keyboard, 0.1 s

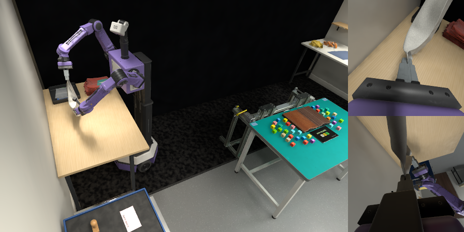R -730 998 1519, 15 82 -55, 96 0 27, 2. L -651 1201 1380, -58 65 49, 64 0 76, 2. Base. Camera 2219, 5 65 76, 100 -8 0

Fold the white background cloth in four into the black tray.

R> f6 s2 k2 q1 x2 L> d2 r7 s11 k1 e3 l1 x2
